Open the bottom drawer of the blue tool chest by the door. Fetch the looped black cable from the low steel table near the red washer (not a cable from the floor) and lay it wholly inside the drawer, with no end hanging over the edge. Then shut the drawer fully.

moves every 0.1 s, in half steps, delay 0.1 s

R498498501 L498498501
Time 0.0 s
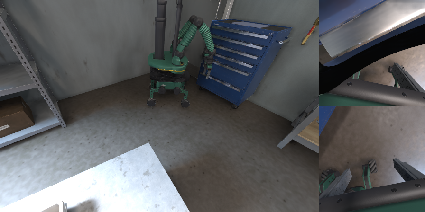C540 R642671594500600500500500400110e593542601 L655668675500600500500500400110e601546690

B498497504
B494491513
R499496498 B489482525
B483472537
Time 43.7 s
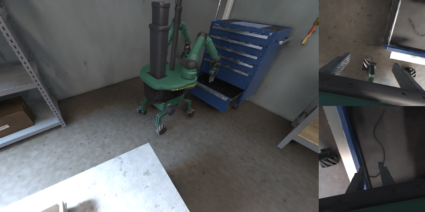C540 R665688599507600505578491562033e604566585 L591668665500600500561500421110e547545630

hold
R465498470503500497467
R429500444508498492500e485440452
R414498433509498491500e492430432
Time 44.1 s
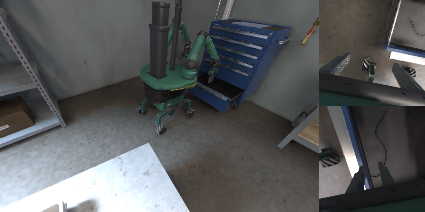C540 R658689593509599508577488562020e603560580 L591668665500600500561500421110e547545630

R419500435508500492500e505442428
R443504451e512464444
R467506471501500497500e518484466
R480508485
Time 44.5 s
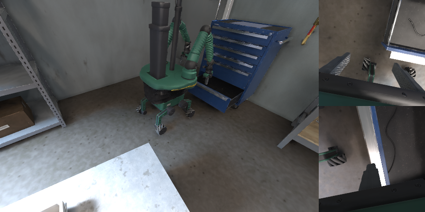C540 R646689584514598511577482561000e604552569 L591668665500600500561500421110e547545630

R481506487502500499500
R481506487504500498500e524496474
R482506484e516498482
R477510482500498500500e496504511
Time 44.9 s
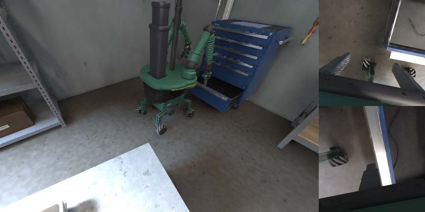C540 R642691581515598513577480561000e608550563 L591668665500600500561500421110e547545630

R477512482499500498500
R487540490501500497500
R500574500
R521570513502500495500
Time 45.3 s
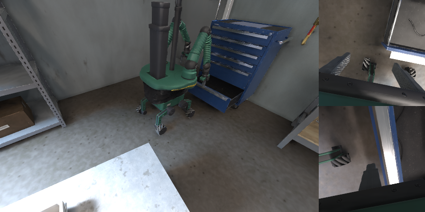C540 R639701578516598513576480561000e606560578 L591668665500600500561500421110e547545630

R536538526506500493500
R550512539509500490500
R561502549510500489500
R572498560511500486500
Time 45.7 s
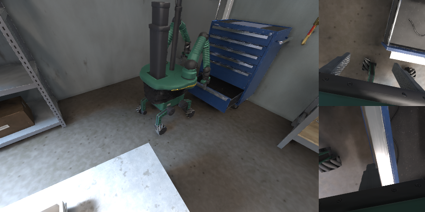C540 R647706584520597516575474561000e607567584 L591668665500600500561500421110e547545630

R590498576514500483500
R593496577515500480500
R592496575515500480500
R592496575516500482500
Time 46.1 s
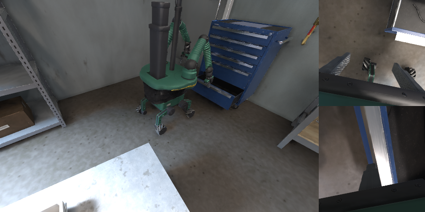C540 R667707601533590526570457557000e610575588 L591668665500600500561500421110e547545630

R592494573516500482500
R589494572515500480500
R589494572515500480500
R581494565511500486500
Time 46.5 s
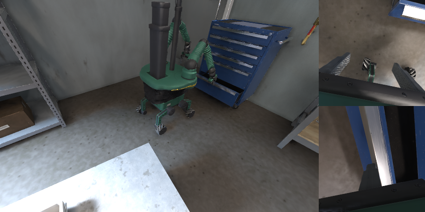C540 R684706614543583534565445552000e613582590 L591668665500600500561500421110e547545630

R570496554508500492500
R557496545505500496500
R548498540
R538496531
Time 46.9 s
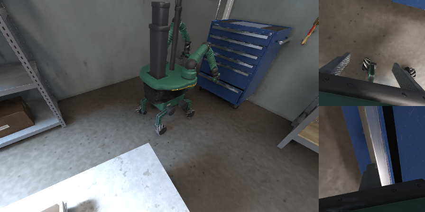C540 R699706626548579538562439550000e619589589 L591668665500600500561500421110e547545630

R528496525
R516496512
R507496506
hold
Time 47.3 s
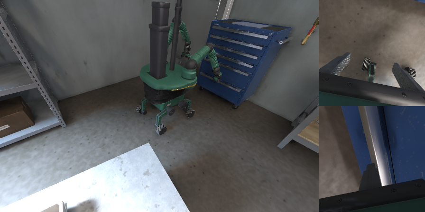C540 R704706630548579538562439550000e625592586 L591668665500600500561500421110e547545630

hold
hold
R503498501
R506498504
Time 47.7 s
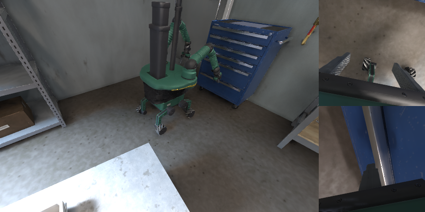C540 R704706630548579539562439549000e625592586 L591668665500600500561500421110e547545630

R507496506
R507496506
R510496507
R508498508
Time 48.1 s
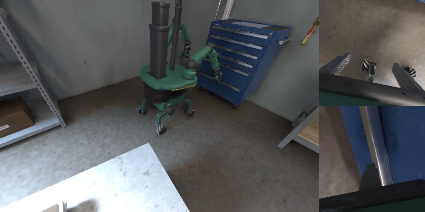C540 R706706632548579539562439549000e627593584 L591668665500600500561500421110e547545630

R507498506
R510498509
R514498511
R500498500
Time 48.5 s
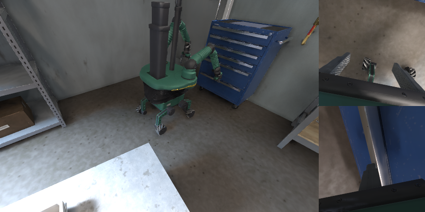C540 R706706632547580538562440550000e629593582 L591668665500600500561500421110e547545630

hold
hold
hold
hold
hold
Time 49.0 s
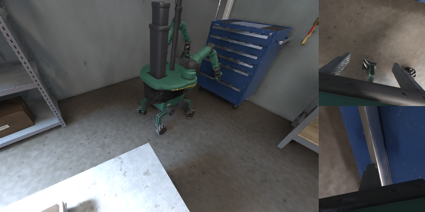C540 R706707632548579539562439550000e628593584 L591668665500600500561500421110e547545630

R478484479
R451470458499500498540
R432458445499500498540
R423456436500500500540
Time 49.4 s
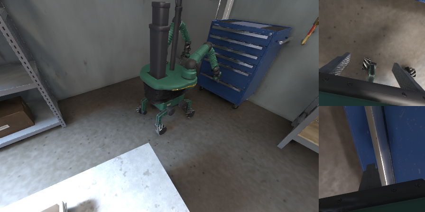C540 R698702625548579539561438550013e618586589 L591668665500600500561500421110e547545630

R419458431500500500540
R423460436500500500540
R450474461500500500535e475464493
R480490485
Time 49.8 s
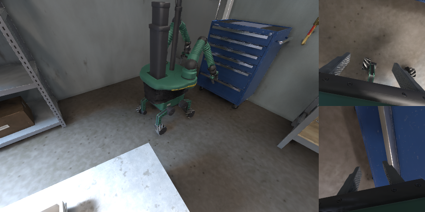C540 R683694614548578539561438549071e608575590 L591668665500600500561500421110e547545630

hold
hold
hold
hold
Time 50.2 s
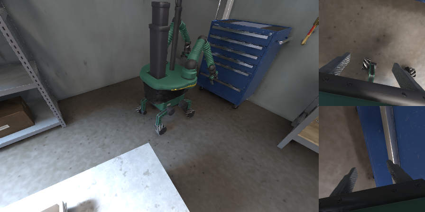C540 R683694613548579539561438549077e608575589 L591668665500600500561500421110e547545630

hold
hold
hold
hold
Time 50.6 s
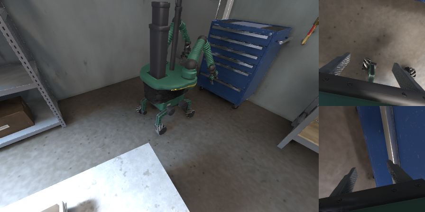C540 R683694613548579539561438549077e608575589 L591668665500600500561500421110e547545630

hold
hold
hold
hold
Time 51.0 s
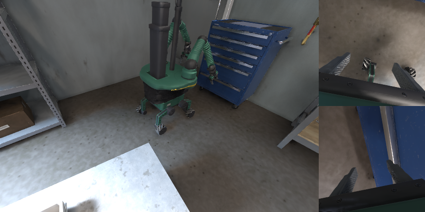C540 R683694613548579539561438549077e608575589 L591668665500600500561500421110e547545630

done
